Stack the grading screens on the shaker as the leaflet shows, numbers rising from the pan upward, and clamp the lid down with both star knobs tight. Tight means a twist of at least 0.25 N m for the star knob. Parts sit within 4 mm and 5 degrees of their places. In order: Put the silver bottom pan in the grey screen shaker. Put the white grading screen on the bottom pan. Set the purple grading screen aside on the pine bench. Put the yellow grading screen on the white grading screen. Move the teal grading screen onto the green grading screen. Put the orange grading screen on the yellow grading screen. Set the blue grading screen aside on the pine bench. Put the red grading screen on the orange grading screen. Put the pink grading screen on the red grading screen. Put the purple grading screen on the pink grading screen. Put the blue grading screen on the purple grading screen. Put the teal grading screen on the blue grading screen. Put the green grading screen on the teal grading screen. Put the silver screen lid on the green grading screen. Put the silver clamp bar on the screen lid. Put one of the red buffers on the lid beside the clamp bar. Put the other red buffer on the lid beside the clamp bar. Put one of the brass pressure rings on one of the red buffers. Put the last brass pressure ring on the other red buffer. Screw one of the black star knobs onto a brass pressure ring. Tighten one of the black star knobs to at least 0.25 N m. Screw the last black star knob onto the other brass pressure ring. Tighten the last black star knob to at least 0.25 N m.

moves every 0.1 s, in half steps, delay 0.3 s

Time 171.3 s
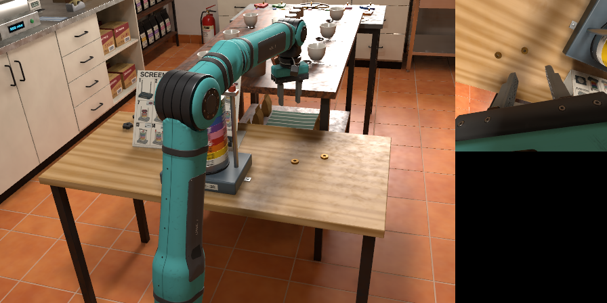C530 R544665604500600500404500472048

R589632531
R581622528
R568604522
R555584518
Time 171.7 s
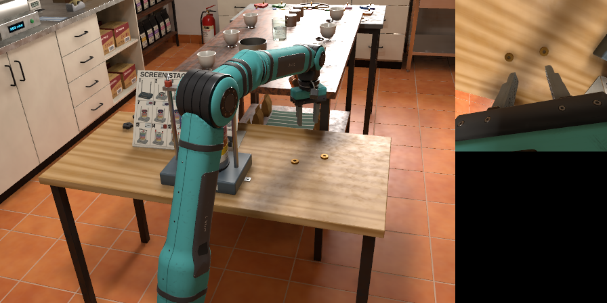C530 R560687609500600500404500472048

R540560514
R527540508
R515520505
hold
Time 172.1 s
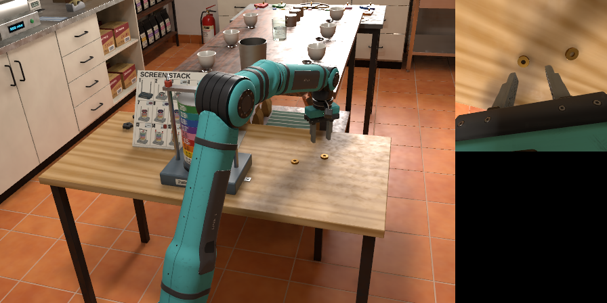C530 R571704613500600500404500472048

hold
hold
R499508498
R499518498
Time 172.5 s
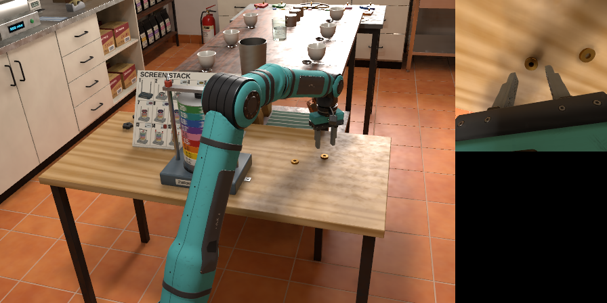C530 R574708614500600500404500472048

R499532498
R500540500
R501542498
R499540498
